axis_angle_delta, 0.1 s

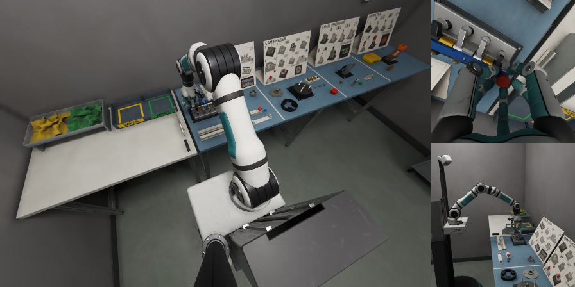R 686 30 111, 0 0 -100, 44 90 0, 35, tips 0 -26 146, 25 -8 147, 15 21 147, -15 21 146, -25 -8 146. Base. Camera 4 161 783, 46 -20 -87, -39 -92 0

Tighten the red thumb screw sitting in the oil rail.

position: 0.0 0.0 0.0; rotation: 0.00 0.00 1.00 27.0; gripper: 3.6; thumb: 0.0 -0.1 0.0; index: 0.0 0.0 0.0; middle: 0.0 0.0 0.0; ring: -0.1 0.0 0.0; little: -0.1 0.0 0.0
base: 0.0 0.0 0.0
